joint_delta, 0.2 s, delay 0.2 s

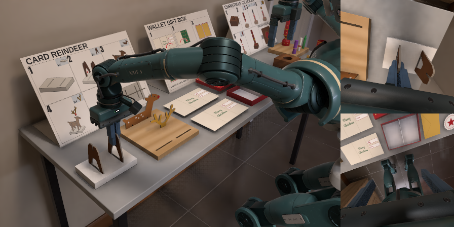R joints 114 17 -66 106 -57 111 -79, 287 -26 278, 0 0 -100, 0 -100 0, 110. L joints -20 121 -9 74 128 -71 166, 387 610 85, 0 0 -100, -9 100 0, 3. Torso joints 244. Base. Camera -265 964 615, 65 -56 -52, -65 -76 1

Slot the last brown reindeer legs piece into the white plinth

L491493502503496511502497 B500500500
